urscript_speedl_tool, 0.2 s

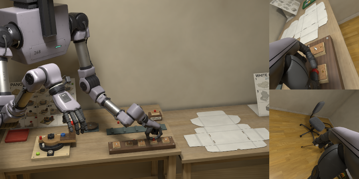R -254 637 1182, 0 100 0, 76 0 -65, 96, tips 15 -12 123, 26 105 124, 5 106 125, -16 106 122, -40 102 103. L 84 996 1655, 0 100 0, -88 0 -47, 1, tips 15 -34 108, 22 -56 109, 5 -45 63, -12 -43 56, -28 -40 51. Base. Camera 1879, -1 38 92, 100 2 0

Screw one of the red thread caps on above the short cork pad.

speedl(in_tool([0.000, 0.000, 0.000, 0.00, 0.00, 0.00]), a=5) # right
rq_move(0) # right
set_thumb([0.000, 0.000, 0.000]) # right
set_index([0.000, 0.000, 0.000]) # right
set_middle([0.000, 0.000, 0.000]) # right
set_ring([0.000, 0.000, 0.000]) # right
set_little([0.000, 0.000, 0.000]) # right
speedl(in_tool([0.003, 0.000, 0.012, 0.00, 0.00, 0.00]), a=5) # left
rq_move(255) # left
set_thumb([0.001, 0.006, 0.004]) # left
set_index([0.000, 0.000, 0.000]) # left
set_middle([0.000, 0.000, 0.000]) # left
set_ring([0.000, 0.000, 0.000]) # left
set_little([0.000, 0.000, 0.000]) # left
set_base([0.000, 0.000, 0.00])
